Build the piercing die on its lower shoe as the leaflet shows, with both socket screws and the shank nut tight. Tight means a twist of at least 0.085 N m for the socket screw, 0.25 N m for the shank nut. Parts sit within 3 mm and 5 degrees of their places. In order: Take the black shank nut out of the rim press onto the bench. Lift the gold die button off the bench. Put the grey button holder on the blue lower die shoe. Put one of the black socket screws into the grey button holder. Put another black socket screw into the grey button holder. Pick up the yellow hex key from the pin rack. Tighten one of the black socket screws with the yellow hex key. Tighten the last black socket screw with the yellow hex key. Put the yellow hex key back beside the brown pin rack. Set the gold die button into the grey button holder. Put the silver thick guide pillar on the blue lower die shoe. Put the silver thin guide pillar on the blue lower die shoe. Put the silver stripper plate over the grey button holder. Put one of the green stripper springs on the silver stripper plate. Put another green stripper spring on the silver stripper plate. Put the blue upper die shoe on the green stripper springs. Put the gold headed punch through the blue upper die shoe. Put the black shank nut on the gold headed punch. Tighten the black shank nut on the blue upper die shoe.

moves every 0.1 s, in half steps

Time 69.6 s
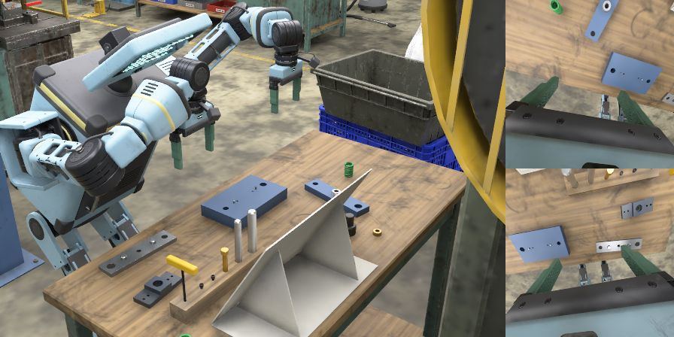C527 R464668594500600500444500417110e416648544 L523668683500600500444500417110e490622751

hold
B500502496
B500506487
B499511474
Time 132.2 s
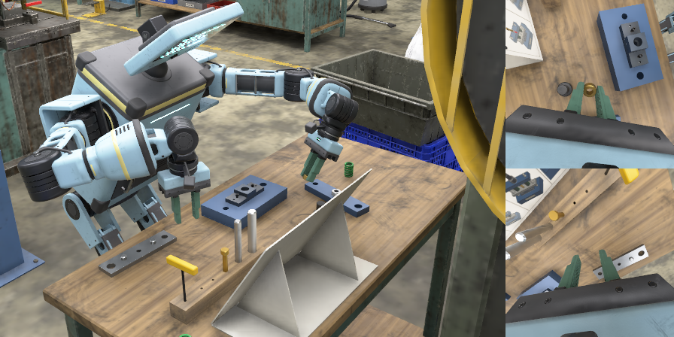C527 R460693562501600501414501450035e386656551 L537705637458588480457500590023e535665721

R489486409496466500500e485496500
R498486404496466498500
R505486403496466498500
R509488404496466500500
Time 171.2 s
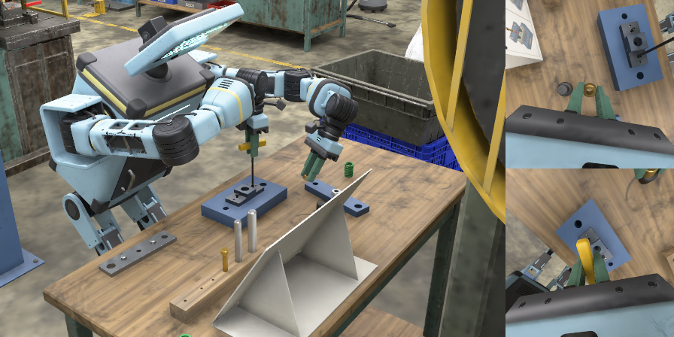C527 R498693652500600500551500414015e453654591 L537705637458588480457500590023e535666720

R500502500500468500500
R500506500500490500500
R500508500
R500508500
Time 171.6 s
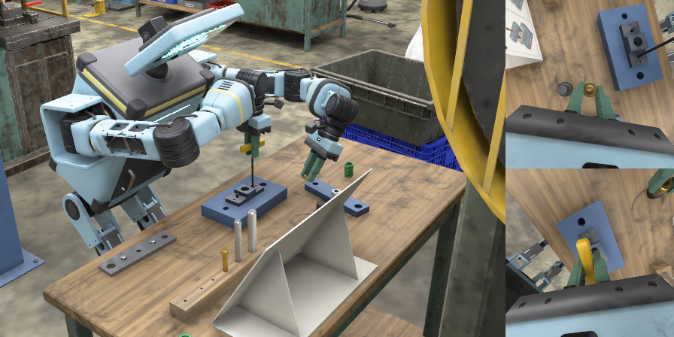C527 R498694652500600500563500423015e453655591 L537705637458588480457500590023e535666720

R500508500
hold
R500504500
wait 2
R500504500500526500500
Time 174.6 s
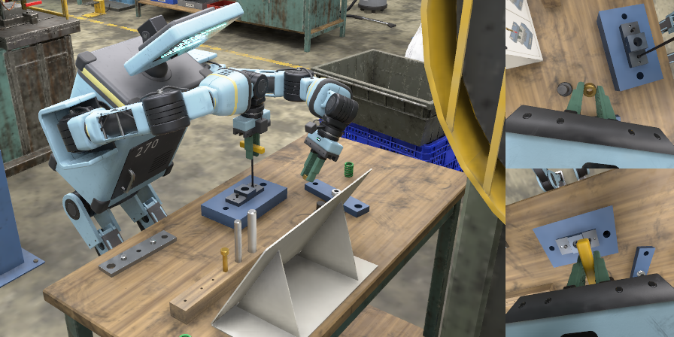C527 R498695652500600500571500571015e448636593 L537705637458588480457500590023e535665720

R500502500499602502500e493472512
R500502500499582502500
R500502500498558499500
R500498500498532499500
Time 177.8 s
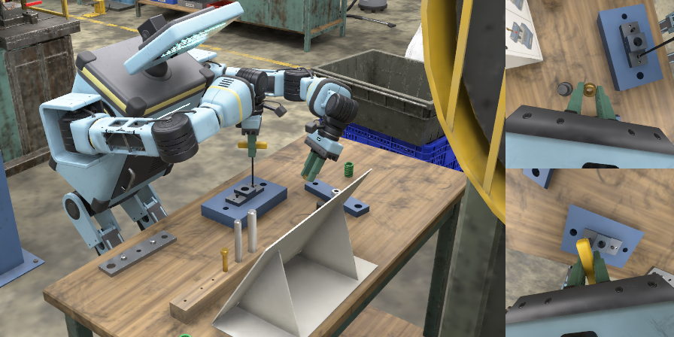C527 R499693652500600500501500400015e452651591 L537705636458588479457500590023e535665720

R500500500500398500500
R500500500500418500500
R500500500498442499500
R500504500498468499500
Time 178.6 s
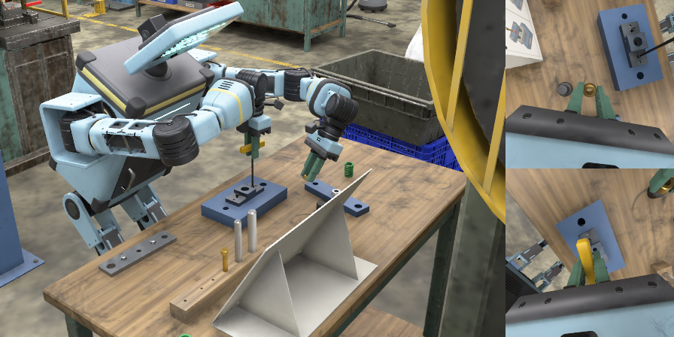C527 R498695652500600500563500423015e453654591 L537705637458588480457500590023e535665720

R500504500
R500504500
hold
hold
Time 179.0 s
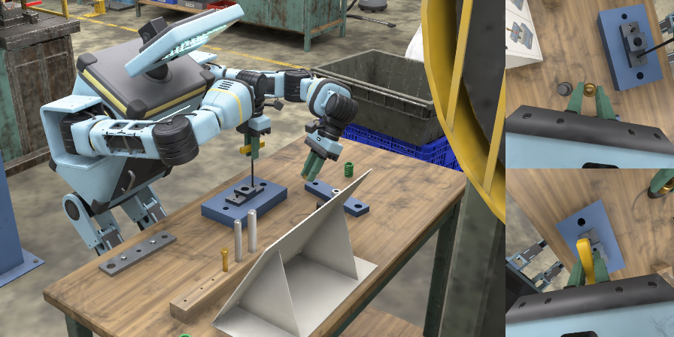C527 R498695652500600500563500423015e453654591 L537705637458588479457500590023e535666720

R501504498500522500500
R500504500500548500500
R500504500500570500500
R500504500500584500500
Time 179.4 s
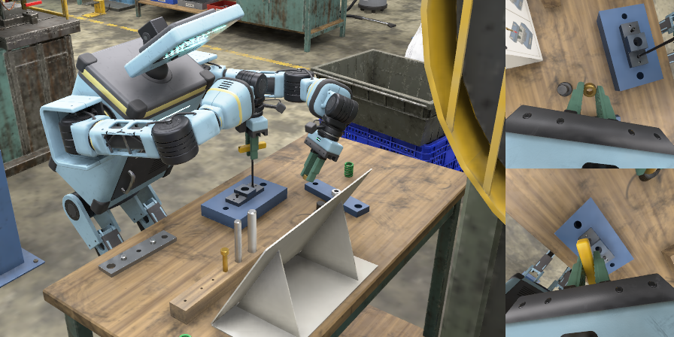C527 R498695652500600500536500407015e453653591 L537705637458588480457500590023e535666720

R501504498500590500500e496486498
R501504498500590500500
R501504498500590500500
R500504500500590500500
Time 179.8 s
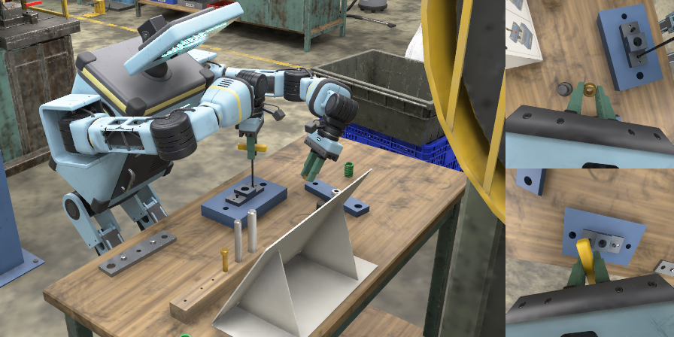C527 R499695652500600500478500402015e452651591 L537705637458588480457500590023e535666720

R500502500500592500500
R500502500500590500500e496484500
R501502498500590500500
R501502498500586500500
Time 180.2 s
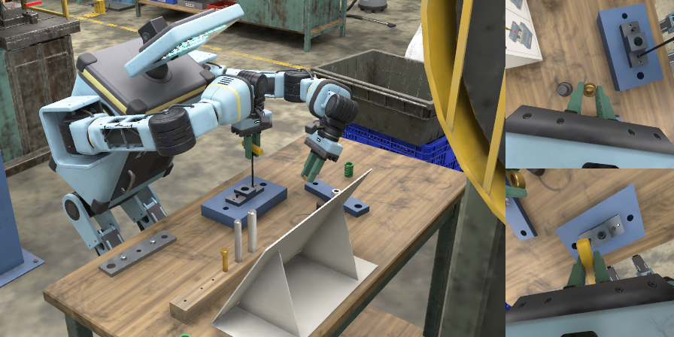C527 R499695652500600500416500446015e451648591 L537705637458588480457500590023e535666720

R500502500500572500500
R500502500500552500500
R500502500500528500500
hold
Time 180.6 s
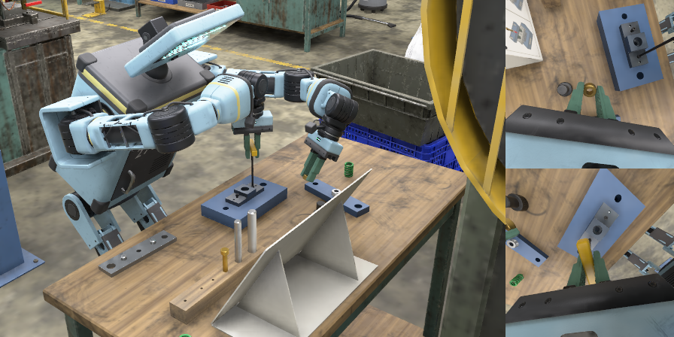C527 R499695652500600501401500484015e451646591 L537705637458588480457500590023e535666720

hold
R500502500500542500500
R500502500500586500500e497480503
R500502500499600502500
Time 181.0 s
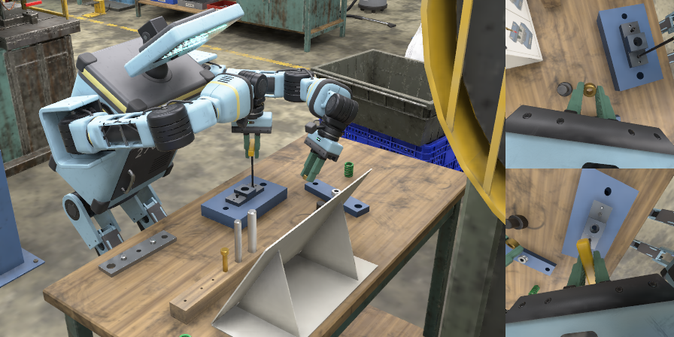C527 R499695651501600501401500516015e450644591 L537705637458588480457500590023e535666720

R500502500499594502500
R500502500498558499500
R498502499498520499500
hold
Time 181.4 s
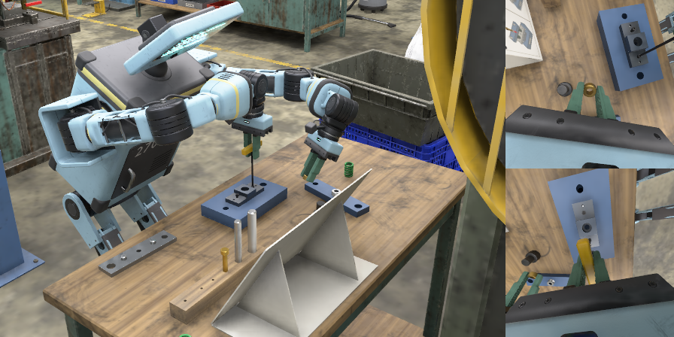C527 R498695652501600500419501558015e450642592 L537705637458588480457500590023e535665720

R501502498
R501502498499504502500
R501502498499528502500
R500502500500554500500
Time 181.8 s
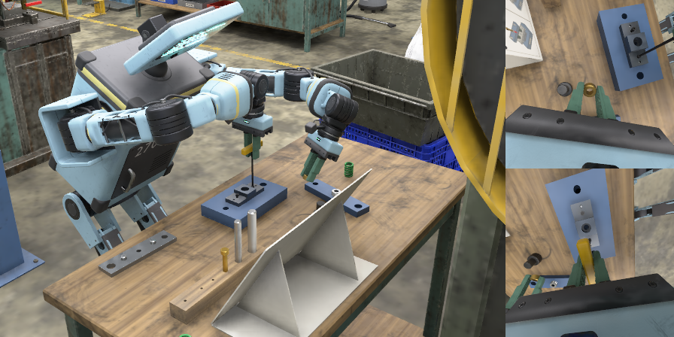C527 R499695651500600500425500566015e450642592 L537705637458588480457500590023e535665721

R498502499498566499500
R498502499498564499500e495480507
R501502498499538502500
R501502498499512502500
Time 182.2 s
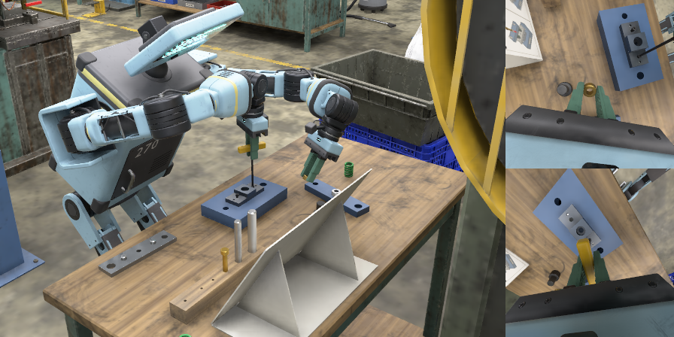C527 R498695651501600500457500590015e449639592 L537705637458588480457500590023e535666720

hold
hold
R500502500498528499500
R500502500498552499500
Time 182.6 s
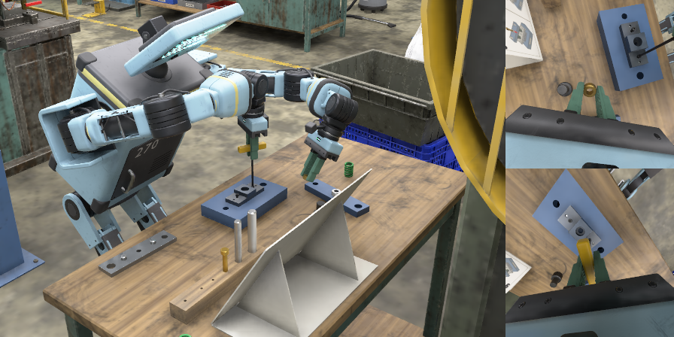C527 R498695651500600500467500594015e449638592 L537705637458588480457500590023e535666720

R500502500500538500500
hold
R501502498500502500500
hold
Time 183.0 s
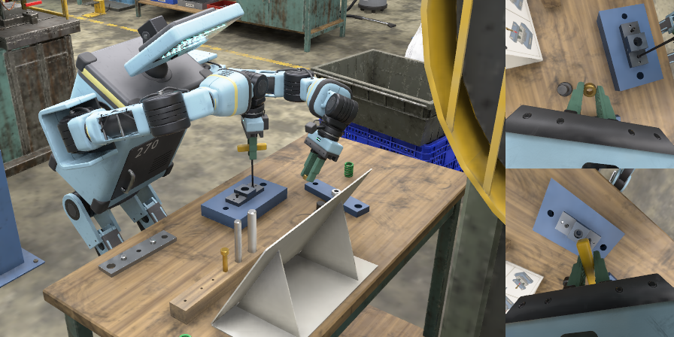C527 R498695651500600500484500599015e448637593 L537705637458588480457500590023e535666720

R500502500498504499500
R500502500497528501500
R501502498499548502500
R501502498500536500500
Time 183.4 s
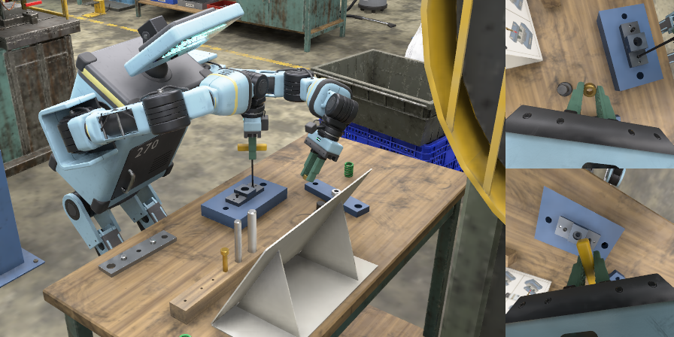C527 R498695652500600500504500600015e448636593 L537705637458588480457500590023e535666720

hold
R500502500498502499500
hold
hold
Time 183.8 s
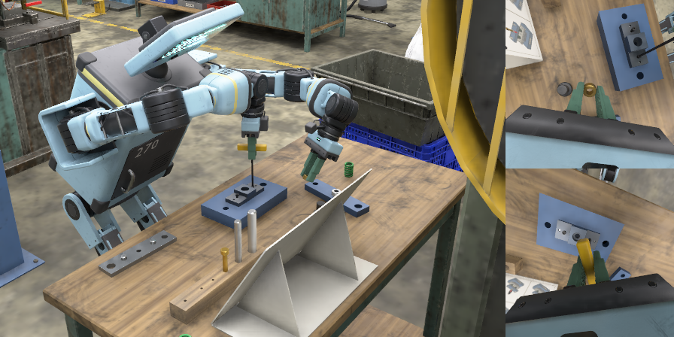C527 R498695652500600500510500599015e448635593 L537705637458588480457500590023e535666720

R499502497500528500500
R501502498500552500500
R501502498500538500500
R500502500
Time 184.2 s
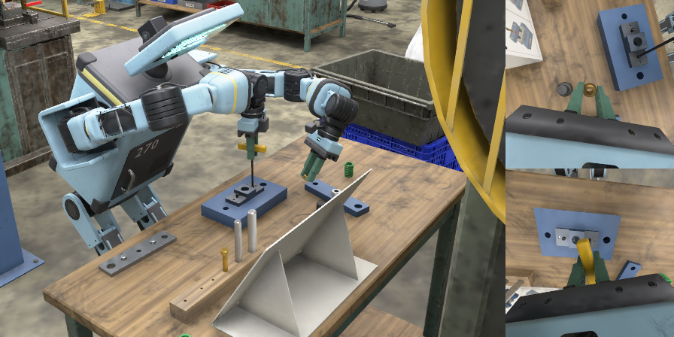C527 R498695652500600500535500594015e448634594 L537705637458588480457500590023e535666720

hold
hold
R500502500499528502500e497486507
R500502500499552502500
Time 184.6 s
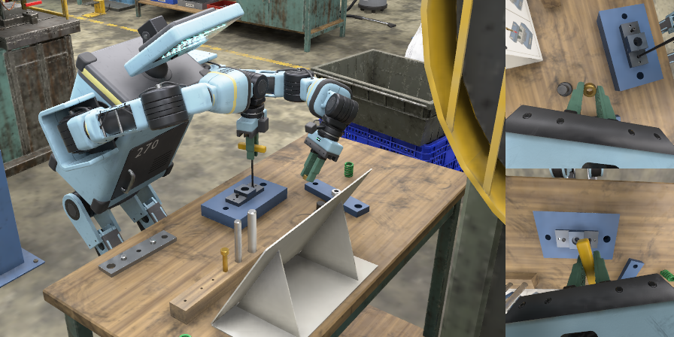C527 R498695652500600500544500590015e447633594 L537705637458588480457500590023e535666720

R500502500498538499500
hold
hold
hold
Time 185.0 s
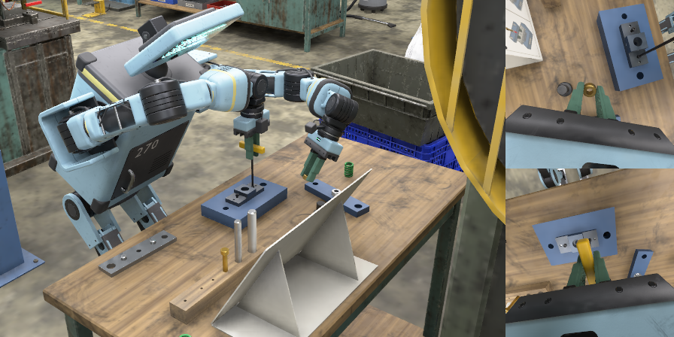C527 R498695652500600500559500581015e447631595 L537705637458588480457500590023e535666720

R501502498500528500500
R501502498500552500500
R500502500500538500500
R500502500
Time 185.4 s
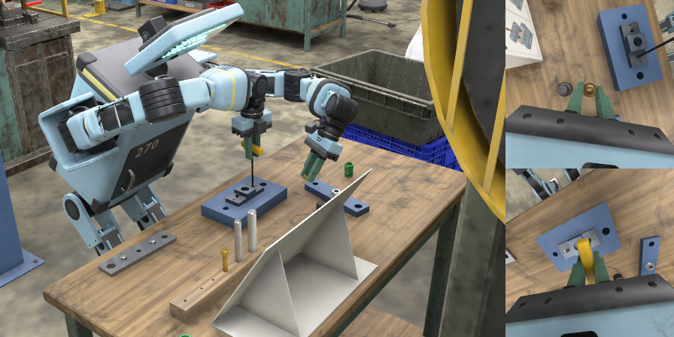C527 R498695652500600500576500565015e446630595 L537705637458588480457500590023e535666720

hold
hold
R500502500499528502500
R500502500499552502500
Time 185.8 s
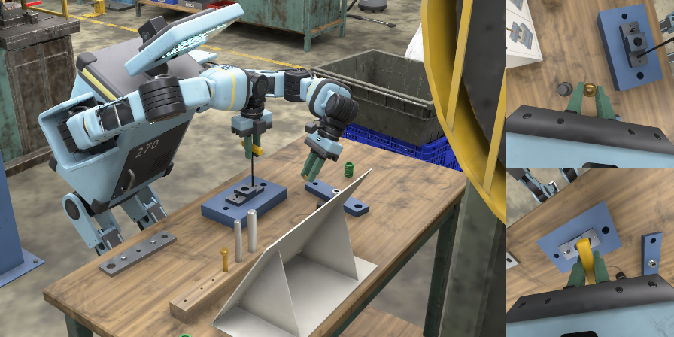C527 R498695652500600500583500556015e446629596 L537705637458588480457500590023e535666720

R500502500498538499500
R500502500498514499500
hold
hold
hold
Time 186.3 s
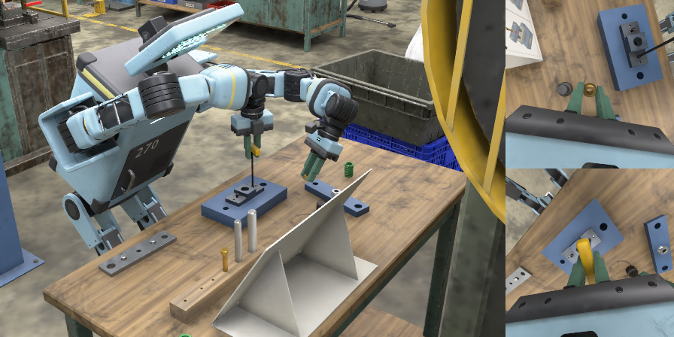C527 R498695652500600500591500541015e446628597 L537705637458588480457500590023e535666720

hold
hold
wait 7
R500502500500494500500
R500502500500490500500
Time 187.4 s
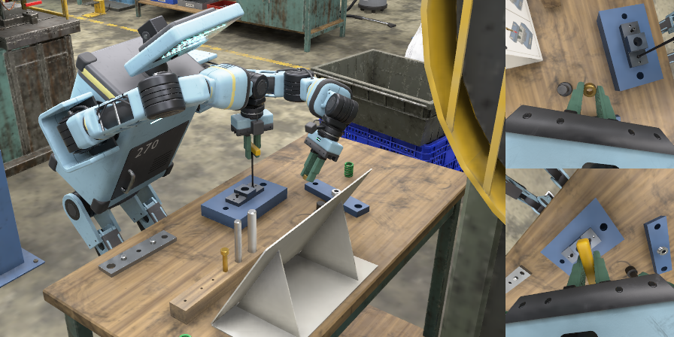C527 R498695652500600500590500543015e446628597 L537705637458588480457500590023e535666720

R500498500500492500500
R500492500
R500486500
R500480500498498499500
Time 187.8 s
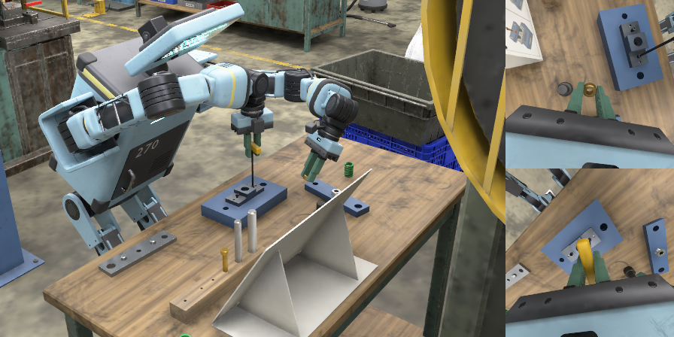C527 R498693652500600500589500545015e446627596 L537705637458588480457500590023e535666720

R500482500
R499486502
hold
R500498500
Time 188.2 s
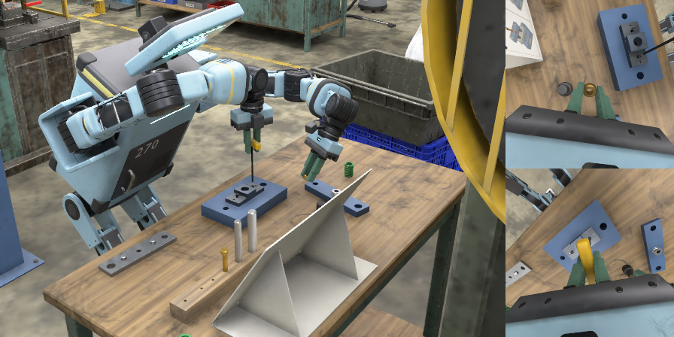C527 R498691652500600499589500546015e445626597 L537705637458588480457500590023e535666720

hold
hold
R500500500502472501500
R500500500500442500500
R499500497500420500500
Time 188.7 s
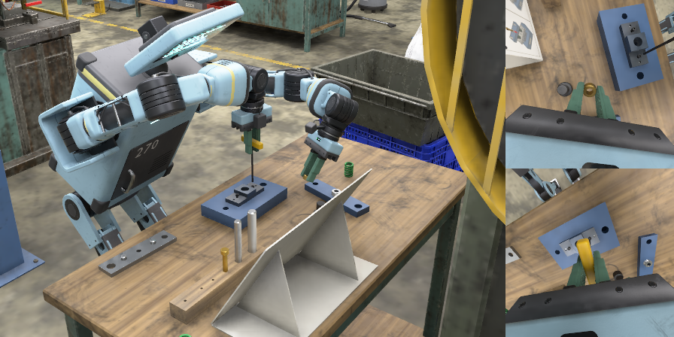C527 R498691652500600500577500564015e446628596 L537705637458588480457500590023e535666720

R496500494500404500500
R495500491500396500500e502522484
R495500491500394500500
R492500493500394500500
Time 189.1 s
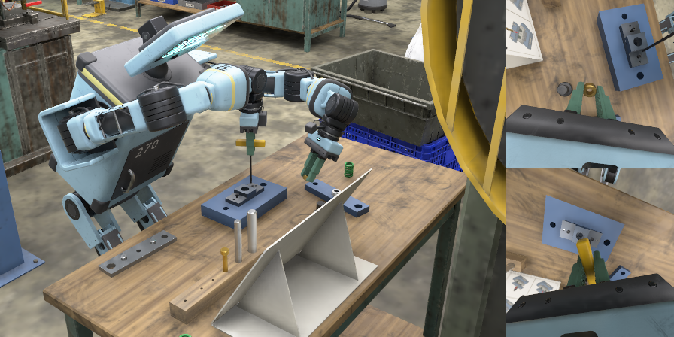C527 R497691650500600500500500600015e446634592 L537705637458588480457500590023e535666720

R491500490500396500500
R491502485500394500500
R489502485500394500500e495520481
R487500484500394500500
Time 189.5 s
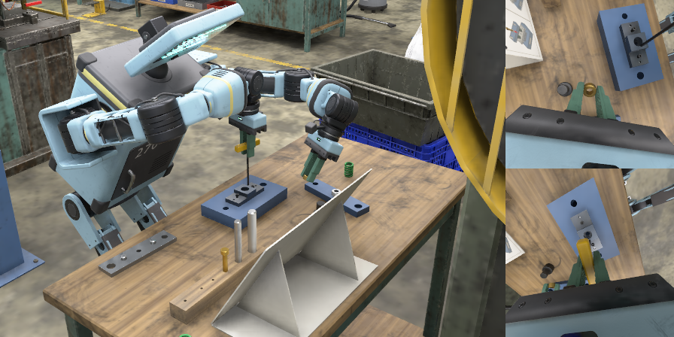C527 R495691647501600500428500569015e446639588 L537705637458588480457500590023e535666720

R487498484500394500500
R487500484500394500500
R487502484499394502500
R487502484499394502500e493516484
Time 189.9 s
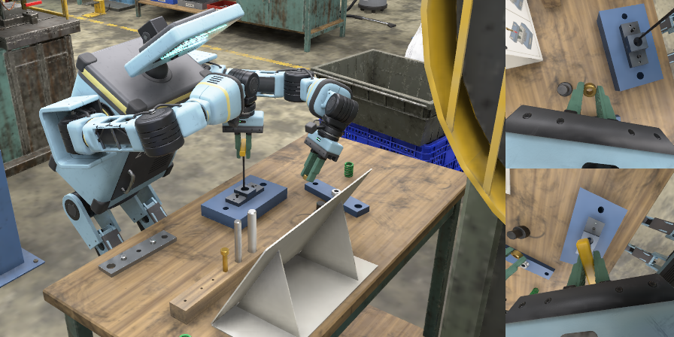C527 R492691643500600500400500495015e445645583 L537705637458588480457500590023e535666720

R489500485500394500500
R489500485500392500500
R488502487500394500500
R490500487500396500500
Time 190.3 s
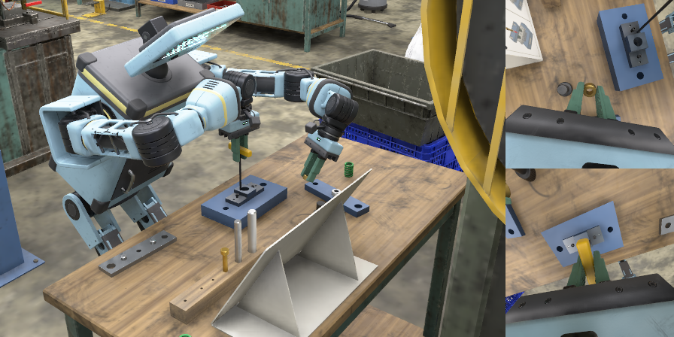C527 R490692640500600500435500424015e444649580 L537705637458588480457500590023e535666721

R490500487500396500500e494514489
R491500490500394500500
R495500491500394500500e498508495
R496500494500394500500e491490494
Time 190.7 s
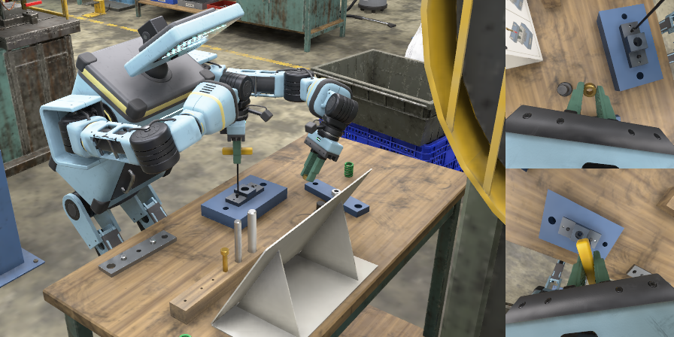C527 R488692638500600500500500400015e442652578 L537705637458588480457500590023e535666721

R495500496500396500500
R496502498500416500500e499504497
R500502500500440500500
R500502500498468499500
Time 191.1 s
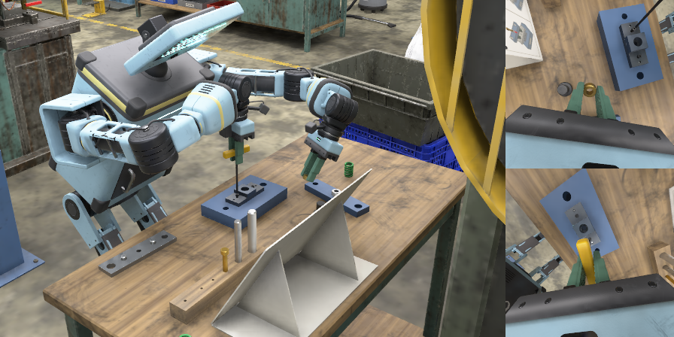C527 R488692638500600500560500420015e442652577 L537705637458588480457500590023e535665721

R500506500
R500504500500498500500
R500502500
hold
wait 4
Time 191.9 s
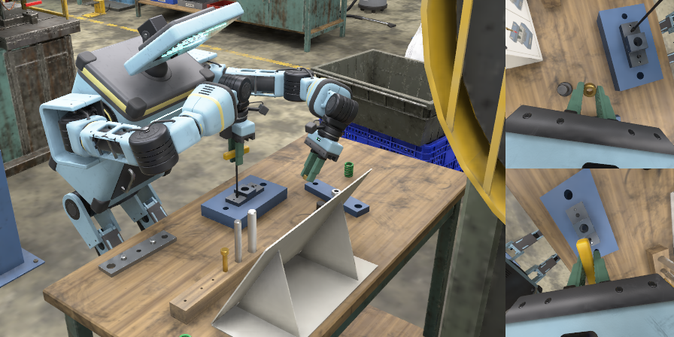C527 R487693638500600500564500423015e442653577 L537705637458588480457500590023e535665720

R500502500
R500506500
R500506500
R500504500
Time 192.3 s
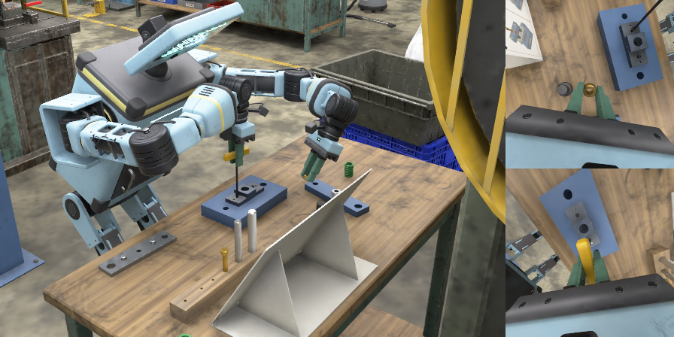C527 R488694638500600500564500423015e442653577 L537705637458588480457500590023e535665720

R500504500
R500504500
hold
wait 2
R500502500500526500500
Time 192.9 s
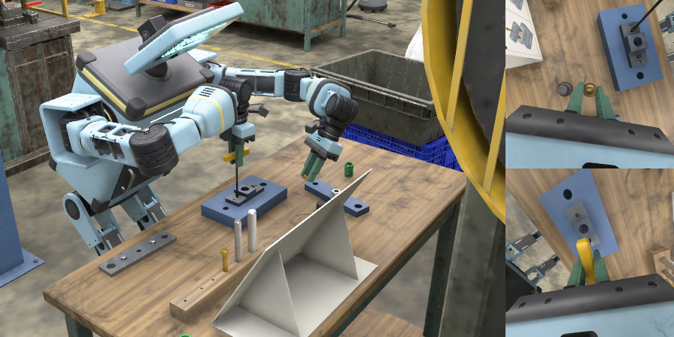C527 R488694638500600500561500421015e442654577 L537705637458588480457500590023e535665720

R500502500500556500500
R501502498500582500500
R501502498500598500500e494482500 Le501500498
R501502498500604500500
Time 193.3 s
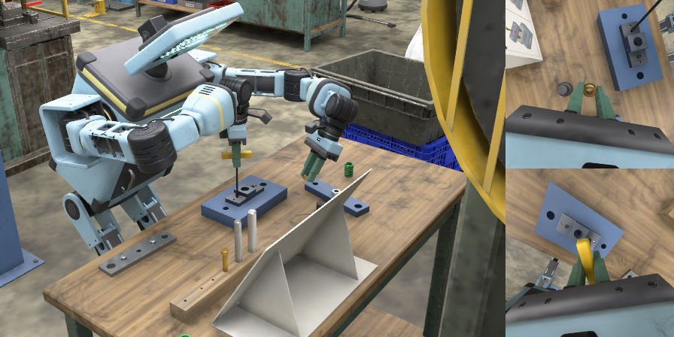C527 R488694638500600500511500401015e441651577 L537705637458588480457500590023e535665720

R500502500500606500500
R500502500500606500500
R500502500500606500500e495478502
R501502498500604500500
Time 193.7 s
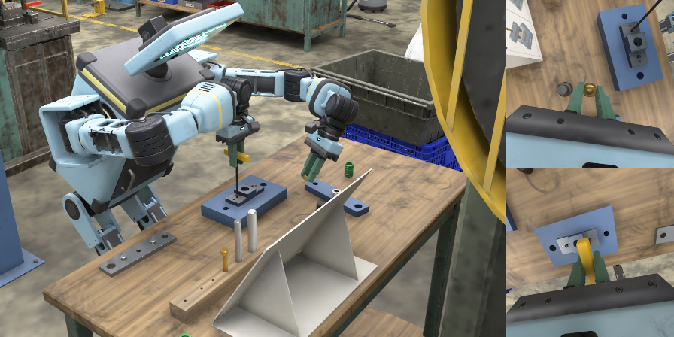C527 R488694637500600501429500430015e440647577 L537705637458588480457500590023e535665720

R501502498500604500500
R501502498500606500500
R500502500498606499500e494476504
R500502500498606499500
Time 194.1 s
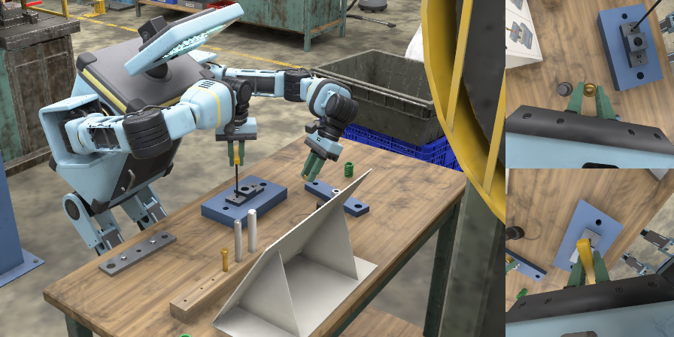C527 R488694637500600500400500503015e439643577 L537705637458588480457500590023e535666720

R500502500500606500500
R501502498500606500500e493474506
R501502498500604500500
R500502500499606502500
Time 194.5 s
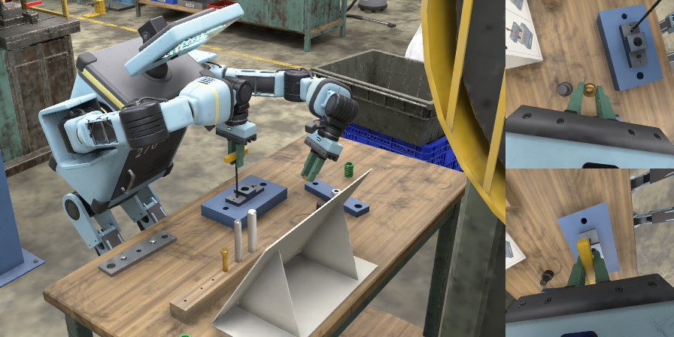C527 R487694637500600501433500575015e437638578 L537705637458588480457500590023e535666721

R500502500497606501500
R500502500498604499500e494470510
R500502500500604500500
R500502500500604500500
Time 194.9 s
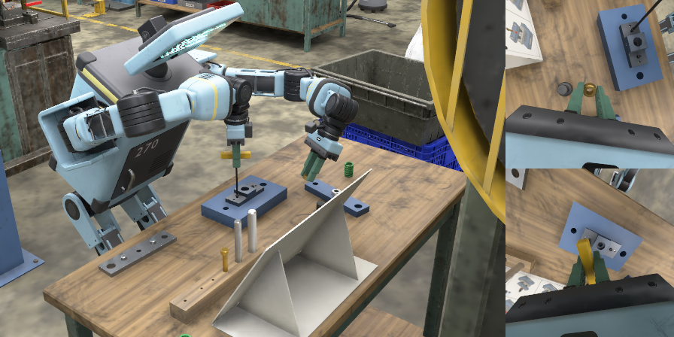C527 R487694637500600500507500600015e436632580 L537705637458588480457500590023e535665720

R500502500500606500500e492470514
R500502500500606500500
R500502500499604502500
R500500500499604502500
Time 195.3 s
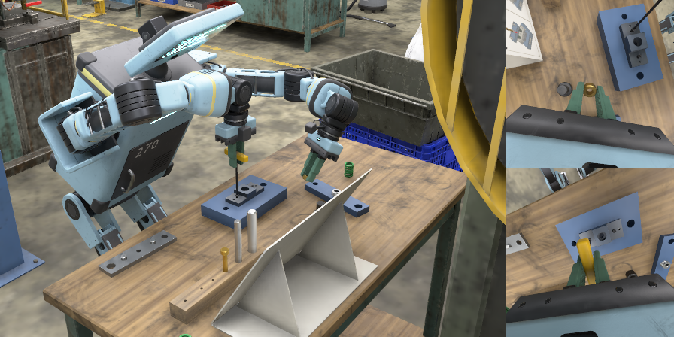C527 R487694637500600500577500564015e434626583 L537705637458588480457500590023e535666720

R500500500500602500500e492466520
R500500500498584499500e494476515
R500500500498560499500e502500501
R500496500500532500500
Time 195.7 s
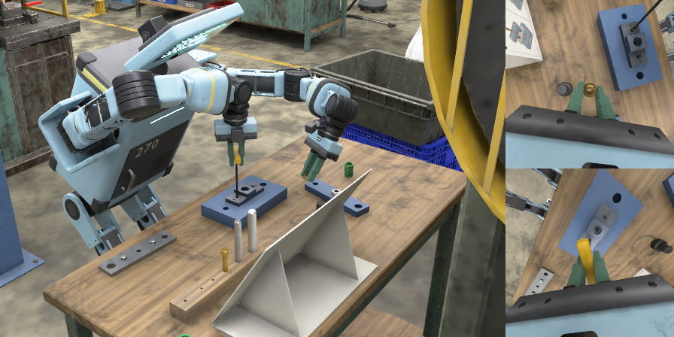C527 R487694638500600500599500513015e433622585 L537705637458588479457500590023e535665721

R501494498
R500490500
R500488500498496499500
R500494500498474499500
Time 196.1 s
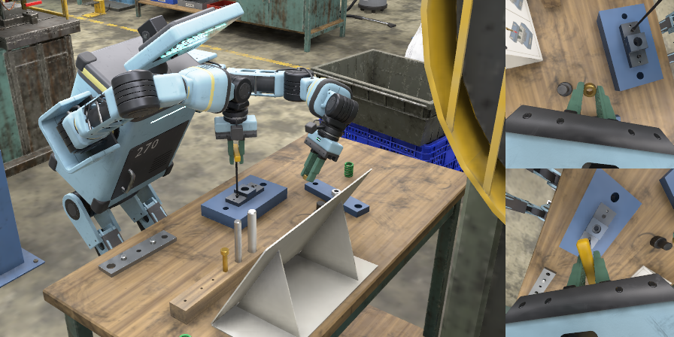C527 R487692638500600499599500515015e433622585 L537705637458588480457500590023e535665720

R500498500500446500500
R500500500502420501500
R501500498500404500500
R500500500500398500500
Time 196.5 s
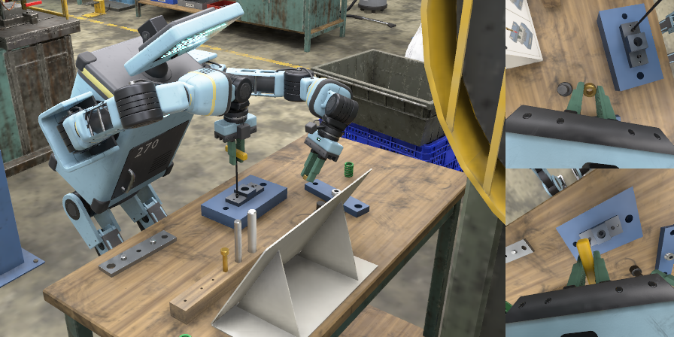C527 R487692637500600500570500571015e434628582 L537705636458588480457500590023e535665720

R499500502500396500500
R500500500500394500500
R500500500500396500500e507522492
R500500500500394500500
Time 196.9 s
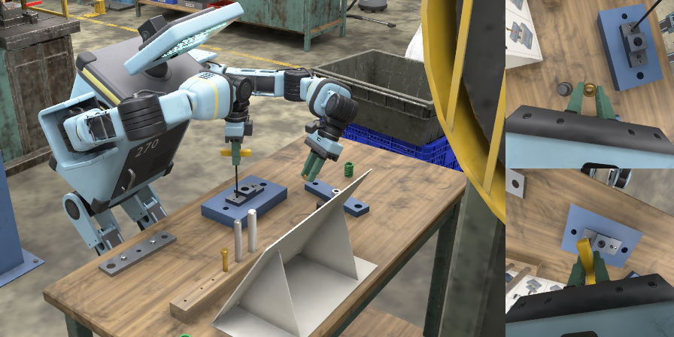C527 R487692637500600500497500600015e436634580 L537705637458588480457500590023e535665721

R500500500500396500500
R500502500500396500500
R500500500500394500500e503516497
R500500500500394500500e501506498
